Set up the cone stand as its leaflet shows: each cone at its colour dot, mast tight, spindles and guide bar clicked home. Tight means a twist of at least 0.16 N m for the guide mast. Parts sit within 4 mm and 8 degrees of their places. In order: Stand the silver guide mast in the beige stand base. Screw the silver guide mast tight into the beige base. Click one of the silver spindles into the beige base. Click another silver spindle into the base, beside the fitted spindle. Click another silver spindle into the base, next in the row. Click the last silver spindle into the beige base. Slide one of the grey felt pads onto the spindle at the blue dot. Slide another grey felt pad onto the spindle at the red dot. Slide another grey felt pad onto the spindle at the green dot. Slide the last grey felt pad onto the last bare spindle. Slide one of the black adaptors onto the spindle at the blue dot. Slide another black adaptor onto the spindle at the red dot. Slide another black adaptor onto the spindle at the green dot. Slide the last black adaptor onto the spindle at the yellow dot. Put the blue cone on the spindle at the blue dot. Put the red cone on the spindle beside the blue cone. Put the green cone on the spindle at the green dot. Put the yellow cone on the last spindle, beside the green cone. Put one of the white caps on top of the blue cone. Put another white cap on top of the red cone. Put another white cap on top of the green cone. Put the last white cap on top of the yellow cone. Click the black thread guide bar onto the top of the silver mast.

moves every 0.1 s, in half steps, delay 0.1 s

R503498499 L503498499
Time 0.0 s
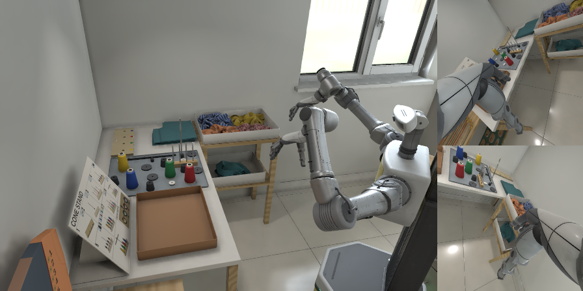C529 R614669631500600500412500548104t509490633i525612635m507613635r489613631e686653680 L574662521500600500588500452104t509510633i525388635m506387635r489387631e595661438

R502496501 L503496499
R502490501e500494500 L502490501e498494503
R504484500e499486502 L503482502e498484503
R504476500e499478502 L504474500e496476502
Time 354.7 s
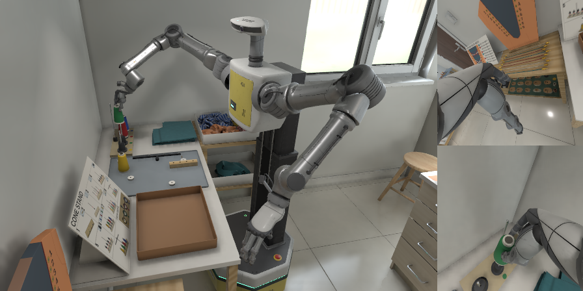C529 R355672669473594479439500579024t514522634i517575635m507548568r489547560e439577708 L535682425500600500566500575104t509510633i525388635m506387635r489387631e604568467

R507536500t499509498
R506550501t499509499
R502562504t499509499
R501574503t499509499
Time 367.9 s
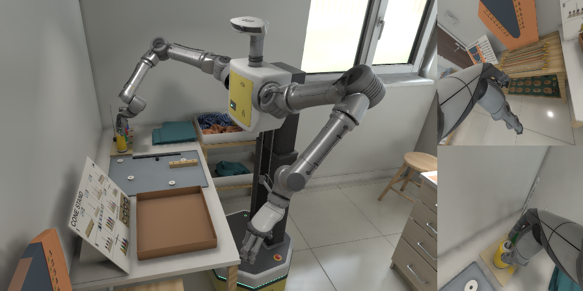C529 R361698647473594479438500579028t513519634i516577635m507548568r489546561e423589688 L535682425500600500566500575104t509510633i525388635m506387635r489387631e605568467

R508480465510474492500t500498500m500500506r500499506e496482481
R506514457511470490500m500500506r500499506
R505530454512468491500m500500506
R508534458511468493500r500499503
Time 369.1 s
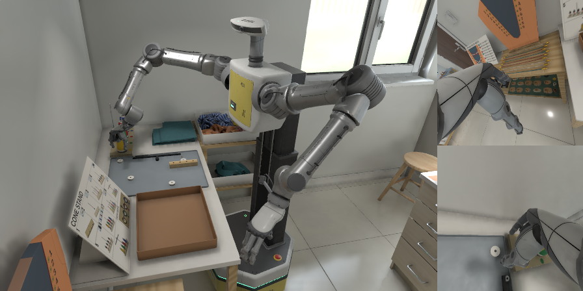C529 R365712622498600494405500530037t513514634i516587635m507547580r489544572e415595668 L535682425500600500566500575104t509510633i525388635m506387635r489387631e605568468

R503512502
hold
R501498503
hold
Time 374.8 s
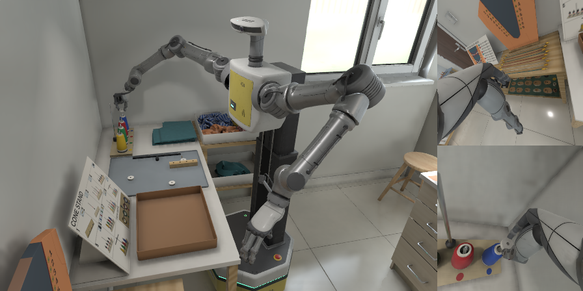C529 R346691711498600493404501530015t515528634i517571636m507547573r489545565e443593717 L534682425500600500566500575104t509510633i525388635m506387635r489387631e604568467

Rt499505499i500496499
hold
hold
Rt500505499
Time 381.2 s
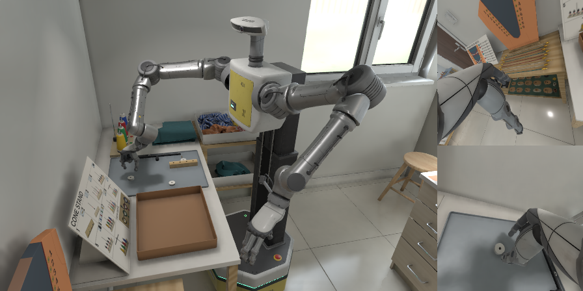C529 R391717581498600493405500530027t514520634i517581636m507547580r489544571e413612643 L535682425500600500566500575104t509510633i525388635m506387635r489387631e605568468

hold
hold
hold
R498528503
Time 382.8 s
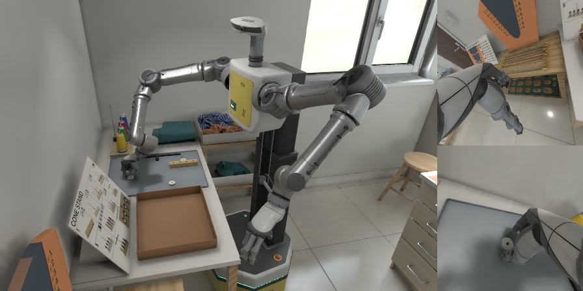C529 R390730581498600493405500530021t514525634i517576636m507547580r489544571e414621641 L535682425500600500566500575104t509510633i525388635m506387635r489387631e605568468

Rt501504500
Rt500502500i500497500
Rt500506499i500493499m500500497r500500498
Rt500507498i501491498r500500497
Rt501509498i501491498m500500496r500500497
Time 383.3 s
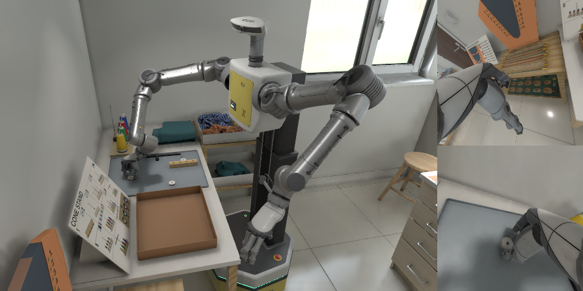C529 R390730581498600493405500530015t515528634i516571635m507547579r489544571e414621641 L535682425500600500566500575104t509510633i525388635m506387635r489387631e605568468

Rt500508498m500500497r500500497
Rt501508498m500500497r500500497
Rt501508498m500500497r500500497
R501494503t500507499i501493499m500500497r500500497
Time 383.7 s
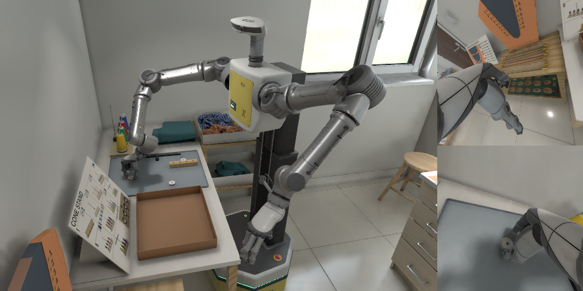C529 R390730581498600493405500530014t515529634i517570635m507547575r489544567e414621641 L535682425500600500566500575104t509510633i525388635m506387635r489387631e605568468

R501476503t500506499i501494499m500500497r500501497
R501454503t500505499m500501497
R500432507t500505499i500495499r500502499
R499422521t500504499m500501500r500501500
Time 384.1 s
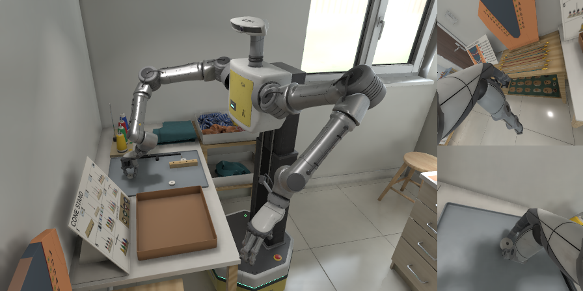C529 R390725581498600493405500530014t515529634i517570636m507547571r489544563e413618642 L535682425500600500566500575104t509510633i525388635m506387635r489387631e605568468

R496438552t500504499i500496499m500500501r500500501
R495462584t500504499m500500502
R491474601r500500501
R490478602t500505499r500500501
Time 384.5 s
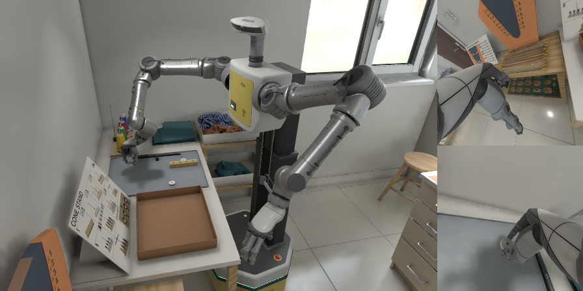C529 R389712592497600493405500530015t515528634i516571636m507548571r489545563e413607654 L535682425500600500566500575104t509510633i525388635m506387635r489387631e605568468

R491478601t500504499m500500501
R493478599t500504499
R493476599t500504499r500500501e526464580
R493476599t500504499m500500501e532464581
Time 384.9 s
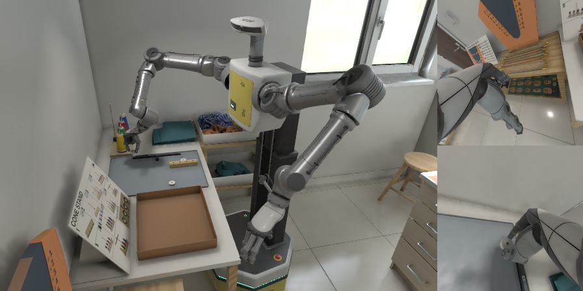C529 R387708611498600493405500530015t515528634i516571636m507548572r489545564e416599674 L535682425500600500566500575104t509510633i525388635m506387635r489387631e605568467

R491478601e536468579
R491478601
R491478601
R491478601
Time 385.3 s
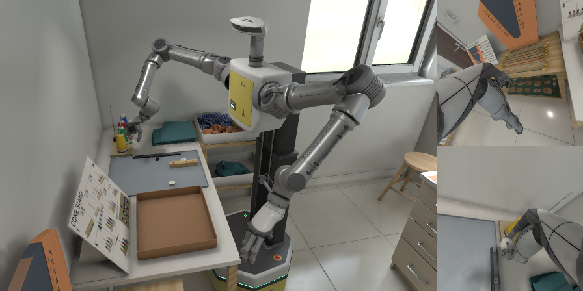C529 R385703635498600493405500530015t515528634i516571636m507547573r489545565e424592692 L535682425500600500566500575104t509510633i525388635m506387635r489387631e604568467

R488476599
R482476597
R472476594
R459476588e537482535
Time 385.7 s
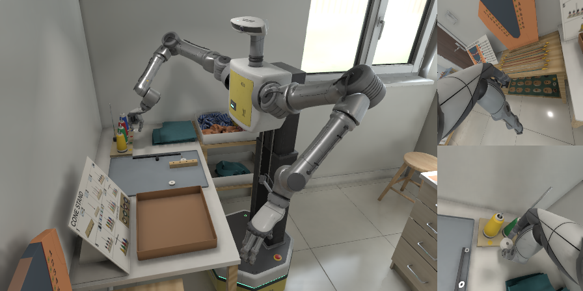C529 R382698657498600493405500530015t515528634i516571636m507547573r489545565e436587709 L535682425500600500566500575104t509510633i525388635m506387635r489387631e604568467

R443476580e523486519
R434476572e513492510
R428478566
R426478562
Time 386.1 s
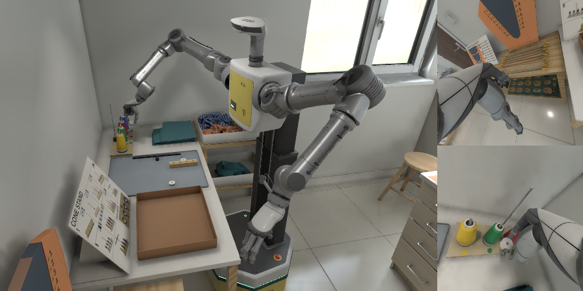C529 R370693675498600493405500530015t515528634i516571636m507547573r489545565e443584714 L535682425500600500566500575104t509510633i525388635m506387635r489387631e604568467

R431478558
R439482552
R459496536
R476510520t500504500
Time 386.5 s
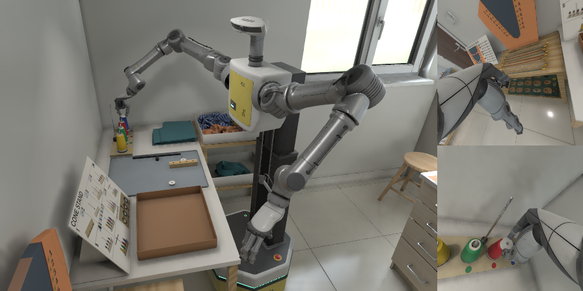C529 R354689687498600493405501530015t515528634i516571636m507547573r489545565e441585714 L534682425500600500566500575104t509510633i525388635m506387635r489387631e604568467

R490510508
R499504502
hold
hold
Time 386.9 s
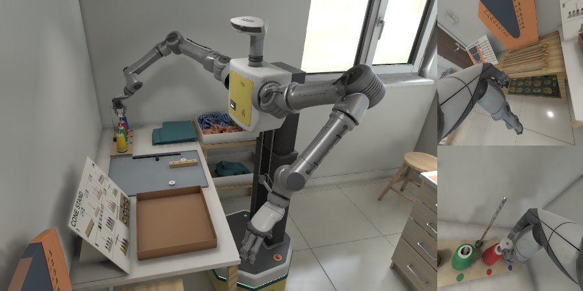C529 R351690690498600493405500530015t515528634i516571635m507547573r489545565e440587712 L534682425500600500566500575104t509510633i525388635m506387635r489387631e604568467

Rt500504499
hold
Rt500504499
Rt500504499
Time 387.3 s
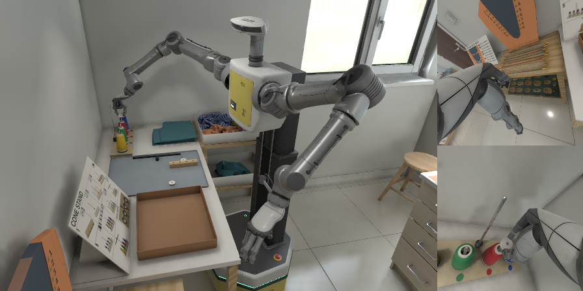C529 R351690690498600493405500530015t515528634i516571635m507547573r489545565e440587712 L535682425500600500566500575104t509510633i525388635m506387635r489387631e604568467

Rt500504499
Rt500504499
R503498499t500504499
R504498498t500504499
Rt500504499
Rt500504500
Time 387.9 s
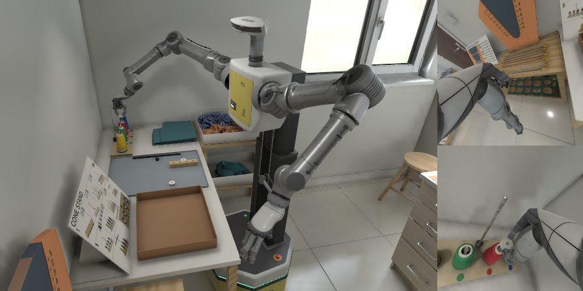C529 R351691690498600493405500530015t515528634i516571635m507547573r489545565e440587712 L535682425500600500566500575104t509510633i525388635m506387635r489387631e604568467

Rt500504500
Rt500504499
R502504501t500504499
R503514499t500504499
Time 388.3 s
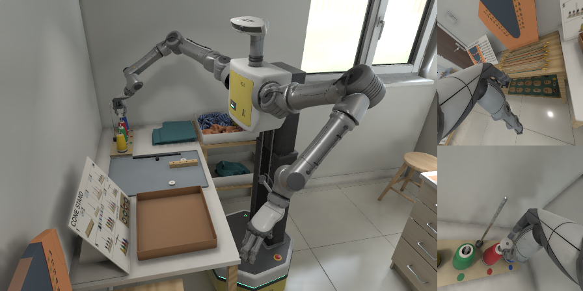C529 R351690690498600493405500530015t515528634i516571635m507547573r489545565e440587712 L535682425500600500566500575104t509510633i525388635m506387635r489387631e604568467

R503520499t500504499
R502518501t500504499
R502518501t500504499
R502522501t499504499
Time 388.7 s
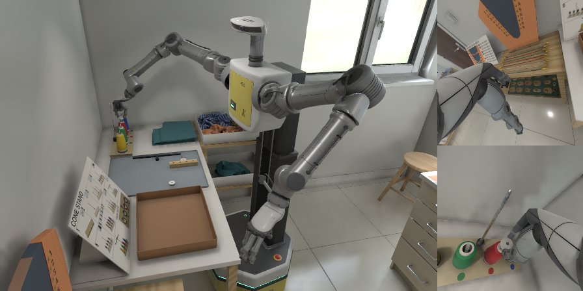C529 R351694690498600493405500530015t515528634i516571635m507547573r489545565e438589711 L534682425500600500566500575104t509510633i525388635m506387635r489387631e604568467

R502520501t499504500
Rt499504500
Rt500504499
Rt500504499
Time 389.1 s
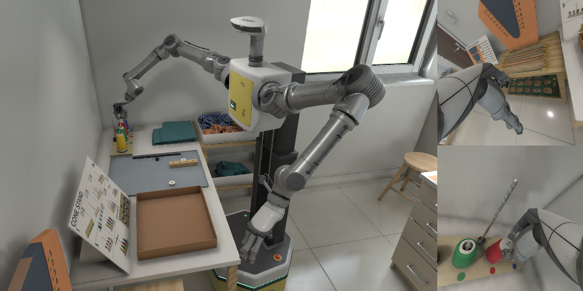C529 R351698690498600493405500530015t515528634i516571635m507547573r489545565e437591710 L534682425500600500566500575104t509510633i525388635m506387635r489387631e604568467

R503498499t500504499
Rt499504499
Rt499504499
Rt500502500i501498500
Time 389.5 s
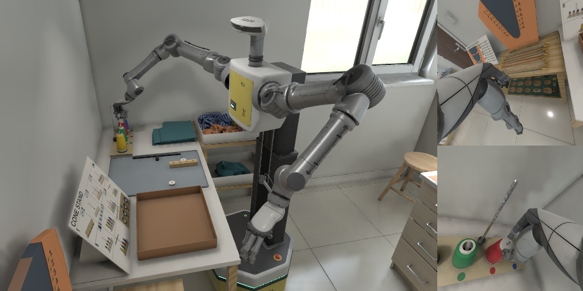C529 R351698690498600493405500530015t515528634i516571635m507547573r489545565e437591710 L535682425500600500566500575104t509510633i525388635m506387635r489387631e604568467

R502496501t500500501i500499500
Rt500499500i500501500
R502494501
R502480501t500499499i500501499
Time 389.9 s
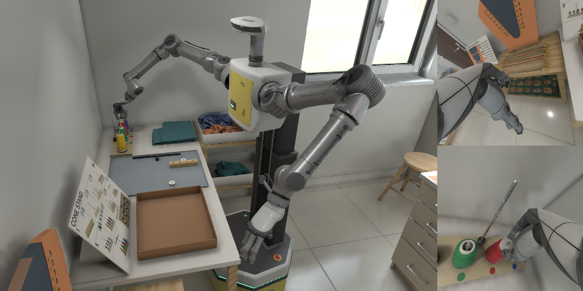C529 R351698690498600493405500530016t515527635i516571636m507547573r489545565e437591710 L534682425500600500566500575104t509510633i525388635m506387635r489387631e604568467

R503456499t500498500i500502500e513474506
R516452493500508500500t499495500i500505500
R536470480501522498500t499493500i500508500m500500502r500499503
R551490471501532498500t500496500m500499504r500499504
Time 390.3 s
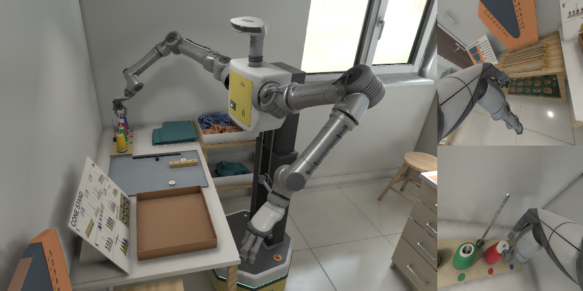C529 R352691689497600493405500532020t514525634i517574635m507548573r489545565e439586712 L534682425500600500566500575104t509510633i525388635m506387635r489387631e604568467

R554504466500534500500m500499505r500499505
R555512464500536500500m500500504
R557514465501536498500m500500503
R556514467501536498500
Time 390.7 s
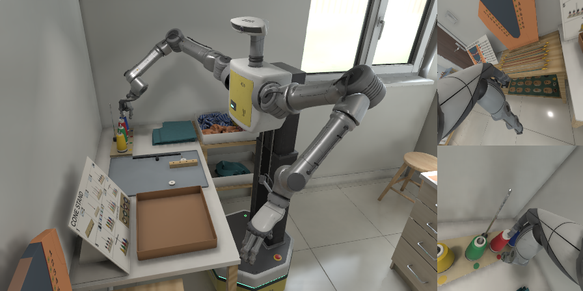C529 R363691682495600493416500555026t514521634i516580635m507547578r489544570e440584711 L535682425500600500566500575104t509510633i525388635m506387635r489387631e604568467

R556512467501538498500r500500501
R559514466501538498500
R559514466501536498500
R559514466501536498500e469508462
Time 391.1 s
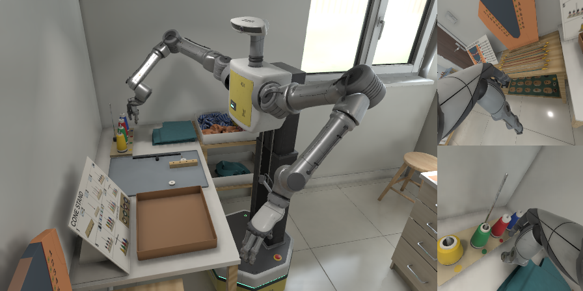C529 R374693675494600495432500574026t514521634i516580635m507547580r489544571e436585707 L535682425500600500566500575104t509510633i525388635m506387635r489387631e604568467

R557514465501536498500
R557514465501538498500
R559516466499538497500
R559516466499536497500
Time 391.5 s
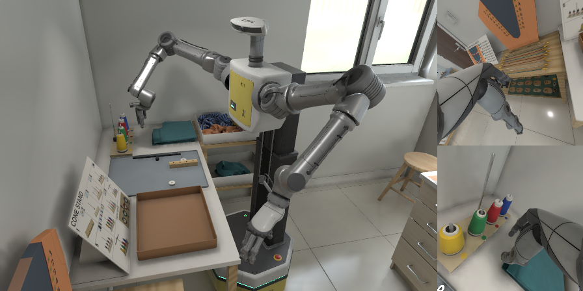C529 R388697667493600497458500591026t514521634i516580635m507547580r489544572e430587700 L535682425500600500566500575104t509510633i525388635m506387635r489387631e605568468

R559514466501536498500
R558514468501538498500
R556514467498538499500
R557516465498536499500
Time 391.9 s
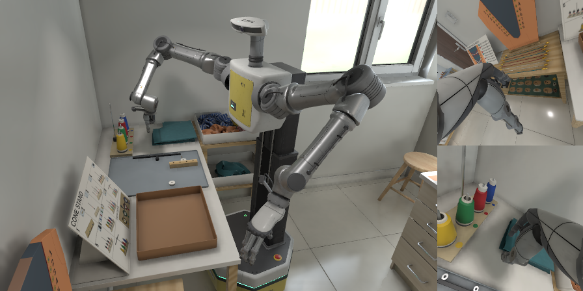C529 R400700659493600499485500599026t514521634i516580635m507547580r489544572e425591692 L535682425500600500566500575104t509510633i525388635m506387635r489387631e605568468

R559516466501536498500e478526463
R558514468501536498500e480520464
R558514468498538499500
R556514467498538499500
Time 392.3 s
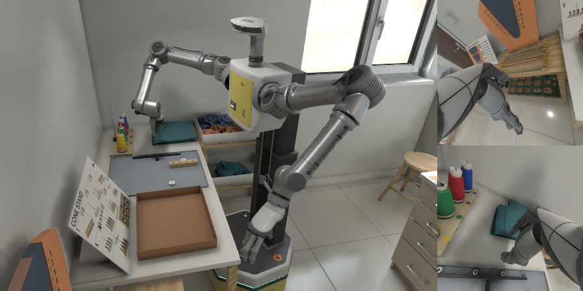C529 R412703652492600501512500599026t514521634i516580635m507547580r489544572e421596685 L535682425500600500566500575104t509510633i525388635m506387635r489387631e605568467

R558514468499536497500
R558516468499536497500
R556516467498536499500
R558514468498538499500
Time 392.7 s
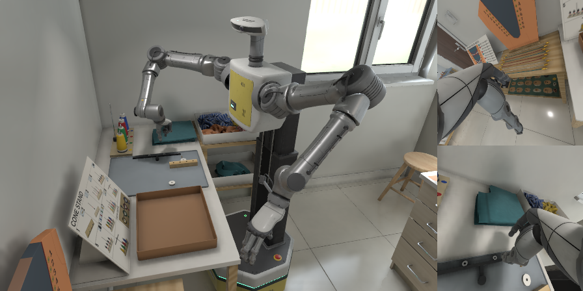C529 R424705644493600503539500592026t514521634i516580635m507547580r489544572e418602680 L535682425500600500566500575104t509510633i525388635m506387635r489387631e604568467

R559514466498538499500
R558514468498536499500
R556514467498536499500
R558514468498538499500e497526486
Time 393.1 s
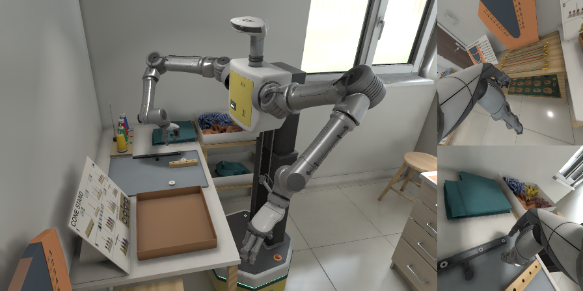C529 R437708637494600505563500578026t514521634i516580635m507547580r489544572e417608677 L535682425500600500566500575104t509510633i525388635m506387635r489387631e604568467

R558514468497538498500
R555514468497536498500
R551514471499532497500
R542518479499526497500
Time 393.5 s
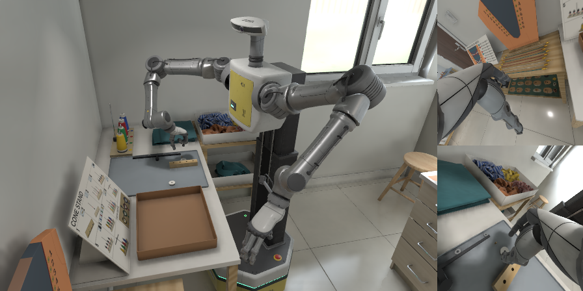C529 R449711629495600506582500557026t514521634i516580635m507547580r489544572e416614675 L535682425500600500566500575104t509510633i525388635m506387635r489387631e604568467

R524528489498516499500
R511526497497508501500
R506512501
hold
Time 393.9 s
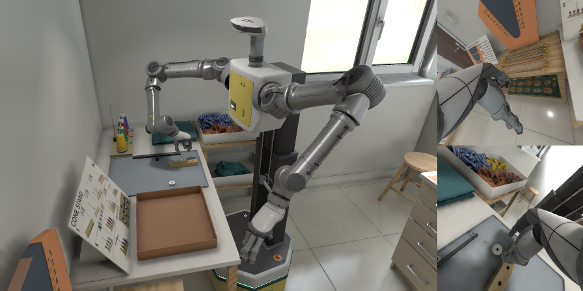C529 R454716626497600507589500546026t514521634i516580635m507547580r489544572e417619674 L535682425500600500566500575104t509510633i525388635m506387635r489387631e604568467

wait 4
R501500503
hold
R500500504
hold
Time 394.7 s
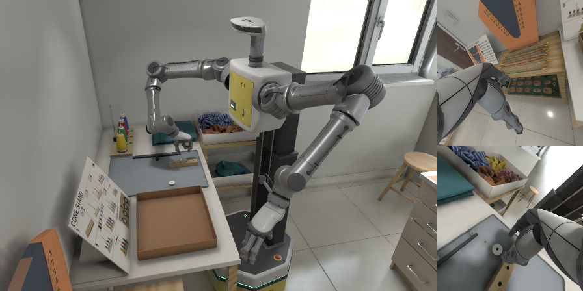C529 R454717626496600506589500546026t514521634i516580635m507547580r489544572e417619674 L535682425500600500566500575104t509510633i525388635m506387635r489387631e604568467

R501500503
hold
R499504502
R498520503
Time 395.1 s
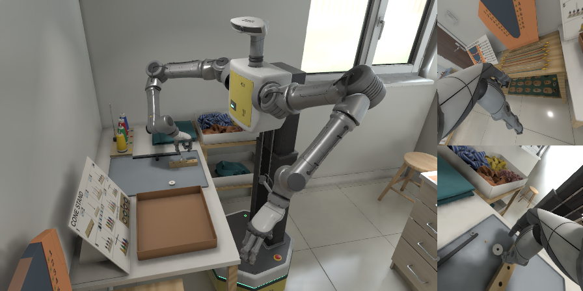C529 R454717626496600506589500546026t514521634i516580635m507547580r489544572e417619674 L535682425500600500566500575104t509510633i525388635m506387635r489387631e604568467

R496536507
R496544507
R497546505498500499500
R500540504
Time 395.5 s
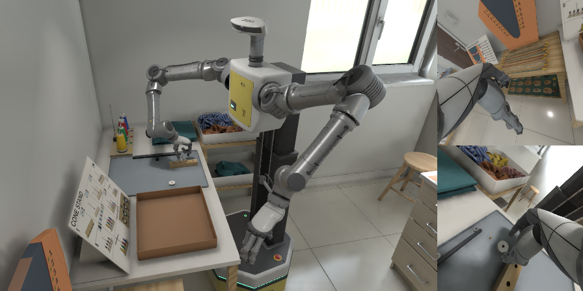C529 R453725627497600506589500545026t514521634i516580635m507547580r489544572e417624673 L535682425500600500566500575104t509510633i525388635m506387635r489387631e604568467

R500528504
R501514503
hold
hold
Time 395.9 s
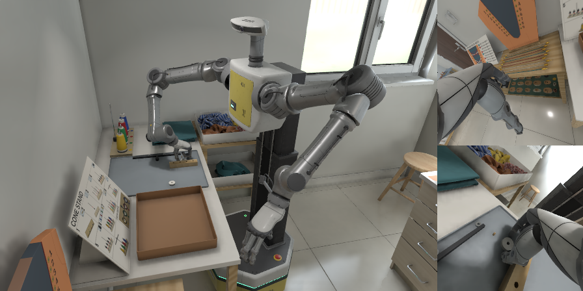C529 R453730627497600506589500546026t514521634i516580635m507547580r489544572e418628672 L535682425500600500566500575104t509510633i525388635m506387635r489387631e604568467

Rt501502500i500499500
Rt501505500i500496500
hold
R501500503t501505500i500496500
Rt501504500i500496500
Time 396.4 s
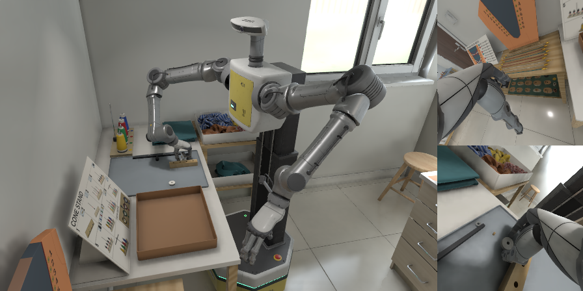C529 R453730627497600506589500546021t514525634i517577635m507547580r489544572e418628672 L535682425500600500566500575104t509510633i525388635m506387635r489387631e604568467

Rt501504500i500496500
Ri500496500
Rt500504499i500496499r500500499
Rt501508498i501492498m500500497r500500497
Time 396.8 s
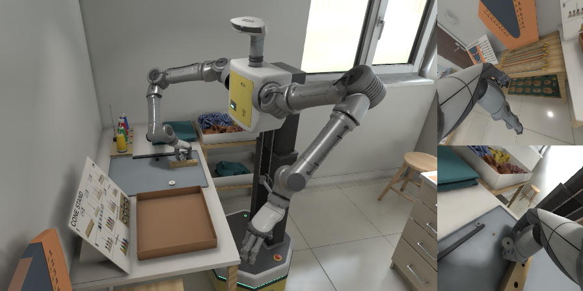C529 R453730627497600506589500546016t515528634i517574635m507547580r489544572e418628672 L535682425500600500566500575104t509510633i525388635m506387635r489387631e604568467

Rt501508498
Rt501508499m500500496r500500497
Rt500507499m500500497r500500497
Rt500507499m500500497r500500497
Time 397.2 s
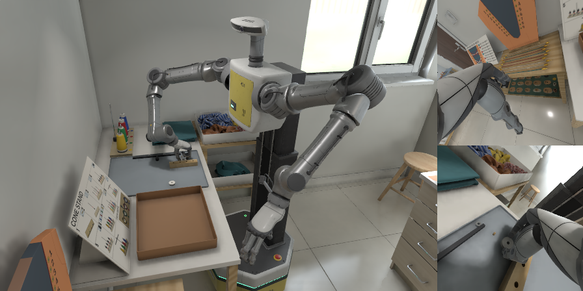C529 R453730627497600506589500546014t515530634i517572635m507547577r489544568e418628672 L535682425500600500566500575104t509510633i525388635m506387635r489387631e604568467

Rt500508498i500492499m500500497r500500497
R501496503t500507498i500493499m500500497r500500497
R501478503t500506499i500494499m500500497r500501497
R495458504500498500500t500505499i501495499m500501497
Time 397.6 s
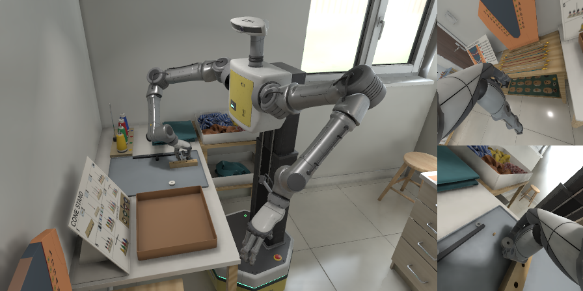C529 R453730627497600506589500546013t515530634i516572635m507547572r489544564e418628673 L535682425500600500566500575104t509510633i525388635m506387635r489387631e604568467

R469454516500492500500t500504499r500501499
R440460528500486500500t500504499i501496499m500501500
R421466536500482500500t500504499r500500501e498452515
R414468540503480499500t500504499m500500502e499454513
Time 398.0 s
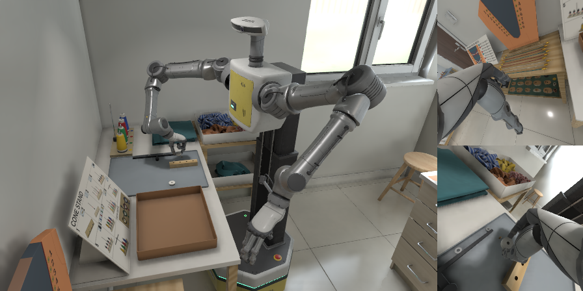C529 R444720631497600505585500552015t515529634i517572635m507548570r489545563e418620676 L535682425500600500566500575104t509510633i525388635m506387635r489387631e604568467

R414468540502480501500t500504499
R414468540502480501500t500504499r500500501
R414466540502478501500t500504499i500497499m499500501
R414466540502478501500t500504499r500500501
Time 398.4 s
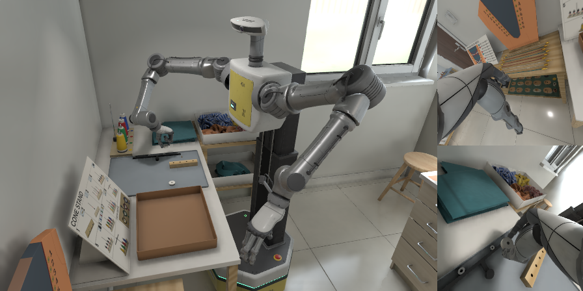C529 R424713639496600505576500565015t515529634i517572635m507548572r489545564e418611681 L535682425500600500566500575104t509510633i525388635m506387635r489387631e604568467

R412468539501480503500t500504499
R412468539501480503500t500504500m500500501
R413468542502478501500
R414468540502478501500
